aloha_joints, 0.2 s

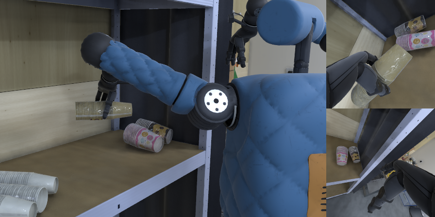R joints 130 9 -75 91 -95 104 -99, 470 25 387, 0 0 -100, 100 0 0, 96, tips 17 -13 122, 29 106 123, 6 107 125, -18 107 121. L joints -19 119 19 99 83 -44 28, 577 496 186, 4 24 -97, -100 2 -4, 59, tips 17 -7 124, 27 -81 124, 6 -83 124, -16 -85 121. Torso joints 290. Camera -827 560 481, 96 -20 -19, -20 -98 3
[-0.332, 2.081, 0.330, 1.720, 1.454, -0.766, 0.495, 0.61, 0.017, -0.007, 0.124, 0.027, -0.081, 0.124, 0.006, -0.083, 0.124, -0.016, -0.085, 0.121, 2.271, 0.163, -1.311, 1.591, -1.656, 1.816, -1.735, 1.00, 0.017, -0.013, 0.122, 0.029, 0.106, 0.123, 0.006, 0.107, 0.125, -0.018, 0.107, 0.121, 0.290]

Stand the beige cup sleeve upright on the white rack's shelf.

[-0.323, 2.079, 0.330, 1.724, 1.454, -0.771, 0.495, 0.46, 0.018, -0.036, 0.120, 0.026, -0.063, 0.122, 0.006, -0.074, 0.122, -0.016, -0.081, 0.121, 2.276, 0.162, -1.307, 1.591, -1.654, 1.819, -1.734, 1.00, 0.017, -0.013, 0.122, 0.029, 0.106, 0.124, 0.006, 0.107, 0.125, -0.018, 0.107, 0.121, 0.290]
